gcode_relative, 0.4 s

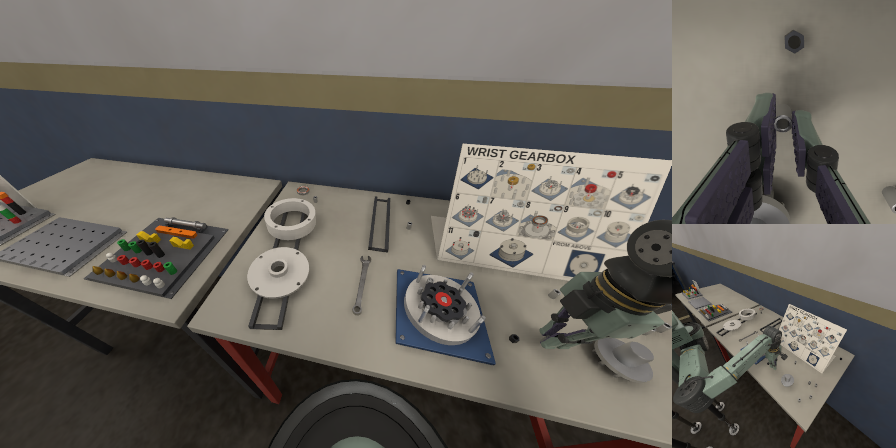R 498 -352 41, 0 0 -100, 98 18 0, 11. Base. Head 12 42. Camera 238 17 488, 73 15 -67, 21 -98 0

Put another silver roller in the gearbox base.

G91 G1 X-3.0 Y52.5 Z56.2 A0.0 B-0.1 C2.3 S0.3
